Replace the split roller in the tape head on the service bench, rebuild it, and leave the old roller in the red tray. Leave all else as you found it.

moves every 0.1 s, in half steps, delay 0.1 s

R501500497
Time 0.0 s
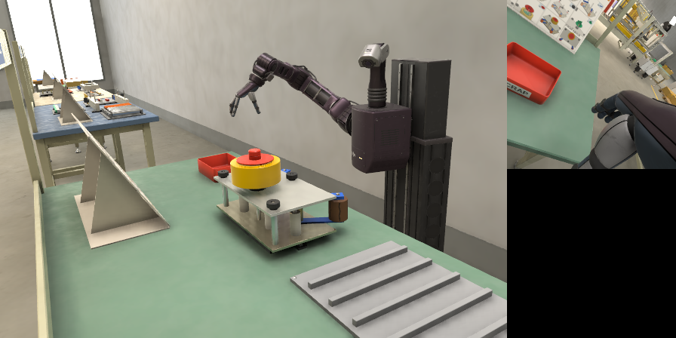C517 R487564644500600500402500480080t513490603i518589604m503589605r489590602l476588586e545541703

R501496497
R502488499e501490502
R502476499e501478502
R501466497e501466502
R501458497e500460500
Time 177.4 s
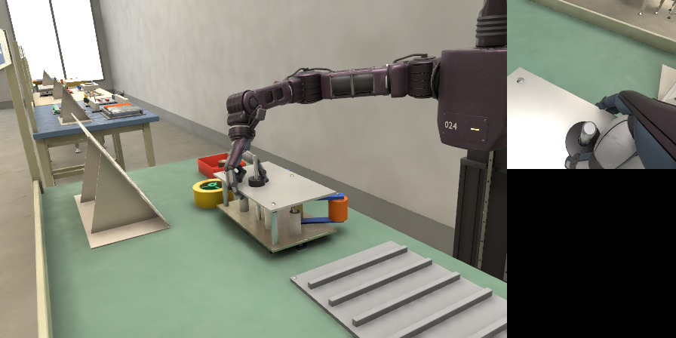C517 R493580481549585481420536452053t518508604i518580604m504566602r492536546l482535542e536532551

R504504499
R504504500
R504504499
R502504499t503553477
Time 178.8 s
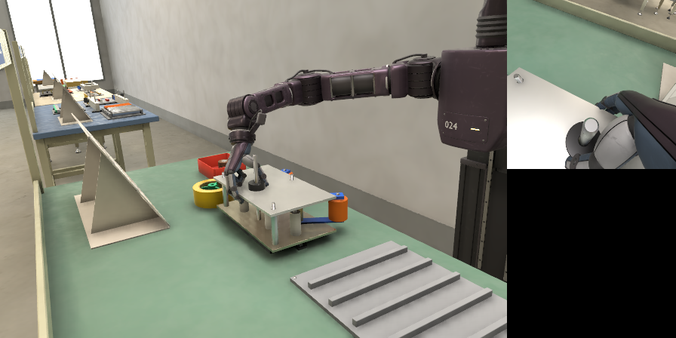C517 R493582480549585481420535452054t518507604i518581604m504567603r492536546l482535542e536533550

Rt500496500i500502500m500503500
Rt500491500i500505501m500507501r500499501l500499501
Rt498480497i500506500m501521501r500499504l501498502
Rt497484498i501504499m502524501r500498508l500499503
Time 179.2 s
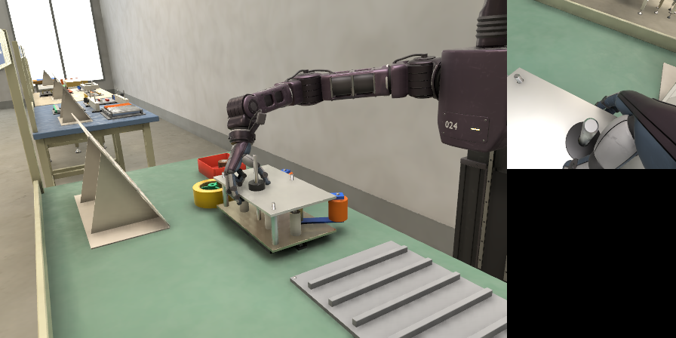C517 R493582481549585481420536452076t517496604i519591604m504578604r492535548l482534543e536533550

Rt496493499m502514501r500499506l501498504
Ri502500500m501502501l500499505
Ri502499500r499500504
Rm500498500r499500504
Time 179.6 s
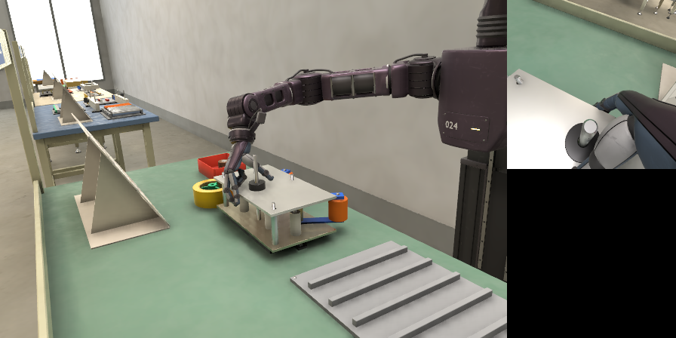C517 R493581481549585481420536452080t513488603i520591603m505591606r492533553l482533549e536533550

Ri501498501r499501504l500500501
Rr500502504
Rl501500501
Rt500501500i500498501r500503504
Ri500497501
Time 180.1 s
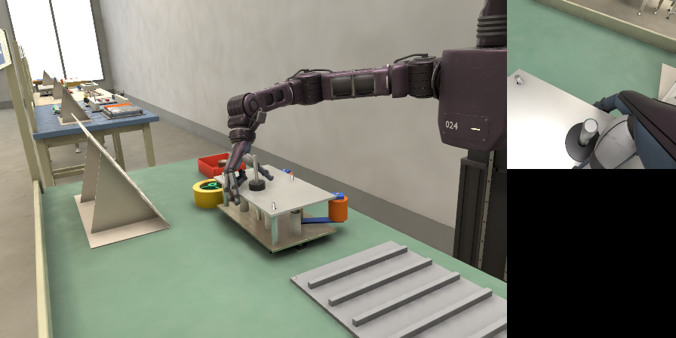C517 R493581481549585481420535452080t513489603i521591604m505590605r492533557l482533550e536533550

hold
Ri500496501
Rr500502501
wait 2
Ri499498500r500501501
Rr500501500
Ri499497501
Ri500496501
Ri500495502
Ri500494502
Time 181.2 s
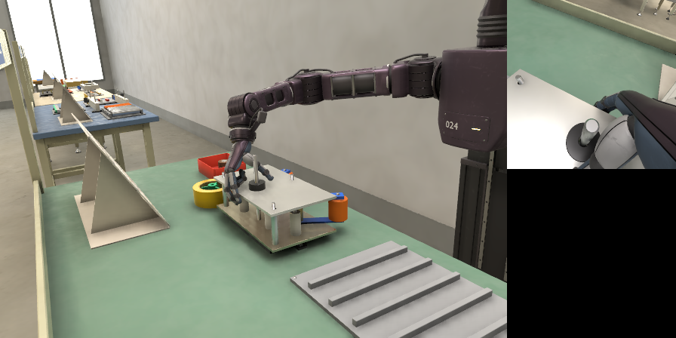C517 R493581480549585481420535452080t513490603i520586605m505590605r492534556l482533550e536533550

Ri499493502
Ri499492502
Ri499491502
hold
Ri499491502
Ri499491502
hold
Rr499500500
hold
hold
Rr500500501
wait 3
Rr501501500
hold
hold
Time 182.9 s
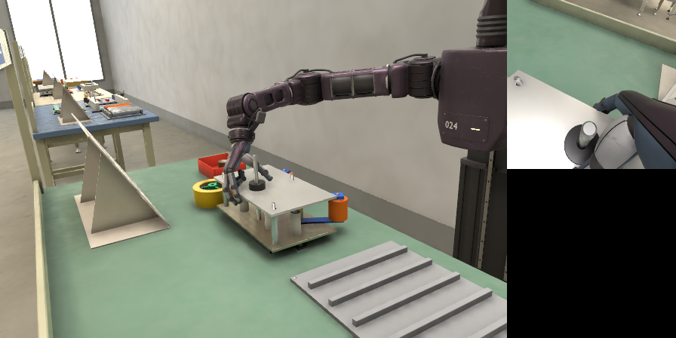C517 R493581480549585481420535452080t513490603i519583606m505590605r492534555l482533550e536533550

hold
R507506502
hold
Rr499500501
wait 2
R506506500r500501501
R504504499
R500504496
R496502495
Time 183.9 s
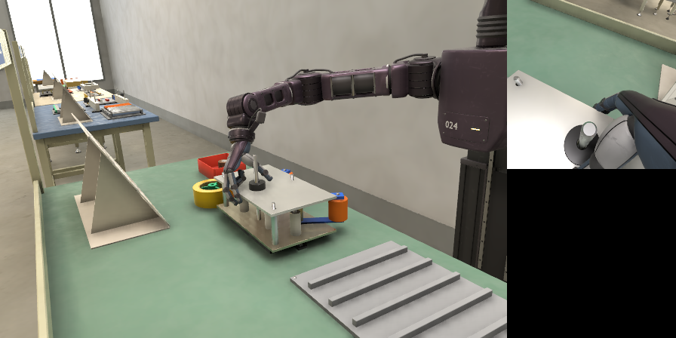C517 R493581480549585481420535452080t513490603i519582606m505590605r492534555l482533550e536533549

R496500495i500494501
R499498498
R502490499i501498500
R502474499i501499500
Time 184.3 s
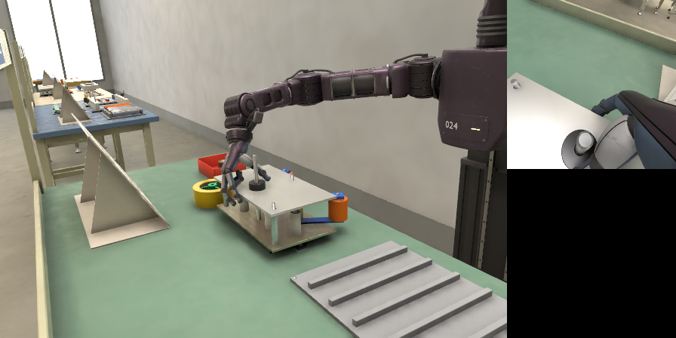C517 R492581480549585481420536452080t513490603i519578607m505590605r492534556l482533550e535533548

R503456501i501500500
R506442504500498504500i500499500r500500499
R514442518501496508500
R527456552503494514500i500507499r500499499
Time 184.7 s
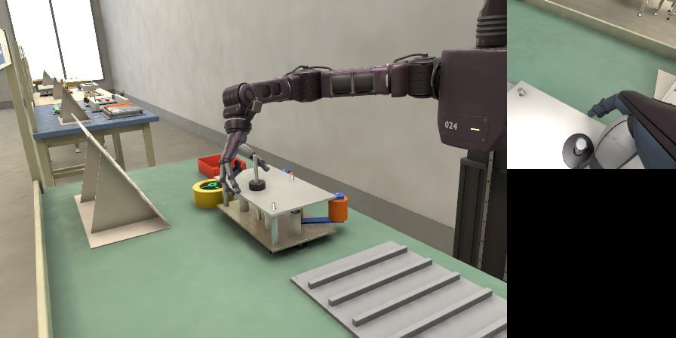C517 R492572480548586482420534451080t513490603i520578607m505590605r492534556l482533550e536529551

R539474584505494518500i500510498
R546486602505494519500i500509498
R549492605505494518500
R549494605506492517500
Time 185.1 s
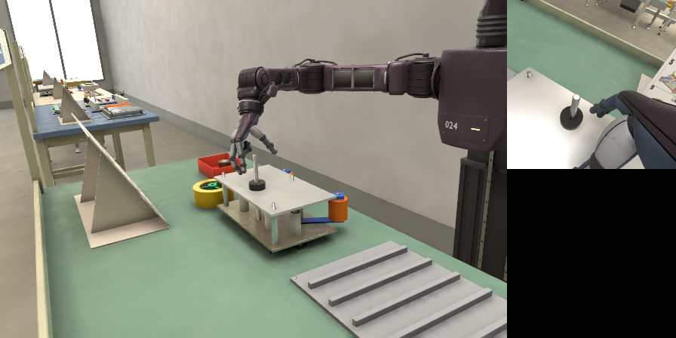C517 R499567498537592486418525449080t513490603i520587605m505590605r492534555l482533550e546527571

R549498603506492517500
R549502603506492517500
R547510604505492519500
R546522602505492519500
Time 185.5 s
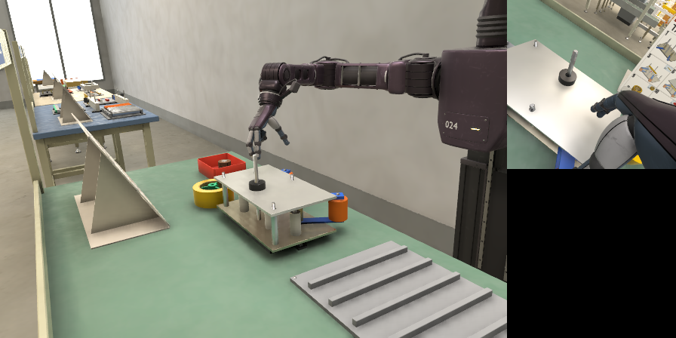C517 R509567520525596492418517446080t513490603i520589604m505590605r492533555l482533550e563528589

R546540598507492519500
R543556589506492517500
R535572574505494518500
R525586555505494519500
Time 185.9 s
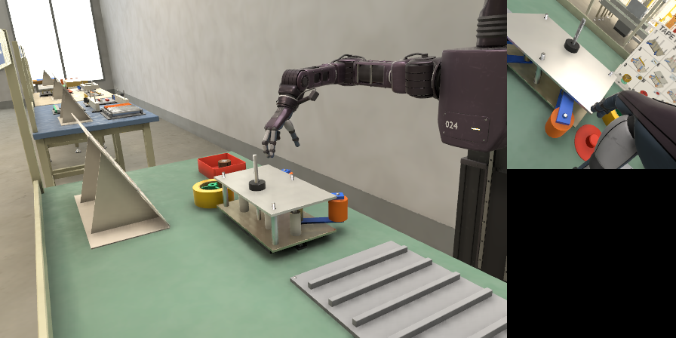C517 R517576540512599496419507442080t513490603i520589604m505590605r492533555l482533550e582527600

R519588531506494517500
R509572513505494513500
R503550501504496509500
R501524497
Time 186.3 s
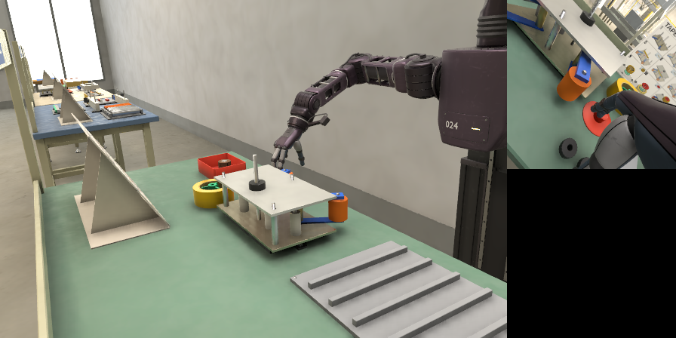C517 R520593547500600500421500438080t513489603i520589604m505590605r492533555l482533550e586526602

hold
hold
hold
hold
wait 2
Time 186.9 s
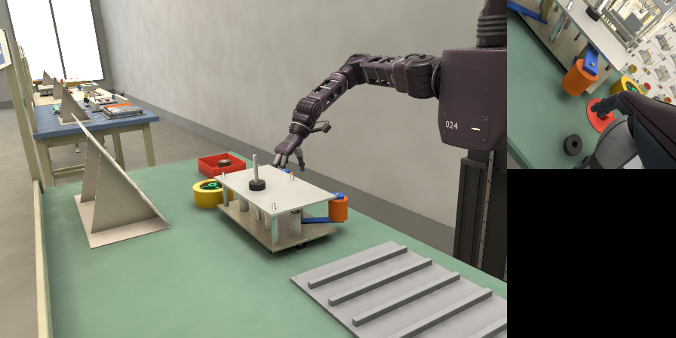C517 R520595546499600500421500438080t513489603i520589604m505590605r492533555l482533550e585526601

R499500496
hold
R500500496
hold
hold
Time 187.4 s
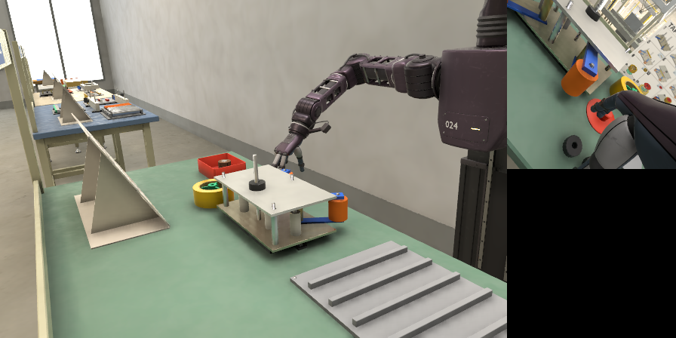C517 R520595546499600500421500438080t513489603i520589604m505590605r492533555l482533550e585526601

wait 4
Ri499500500m500492500
Ri497500500m499474495
Ri494500499m499455478
Ri494500499m500457461
Rm501475464
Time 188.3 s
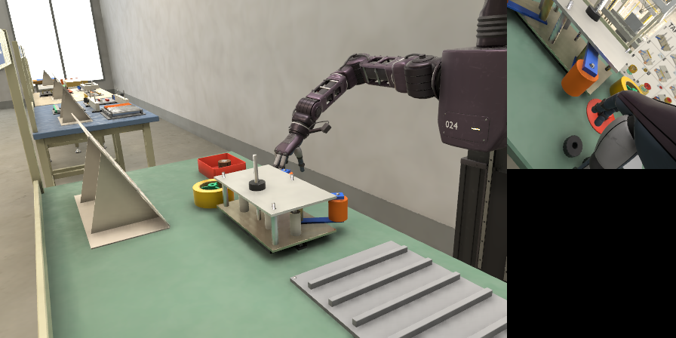C517 R520595546499600500421500438068t513489603i515588604m505552592r492533555l482533550e585526601

Rm501492483
Rm500498494
Rm500500497
Rm500500497
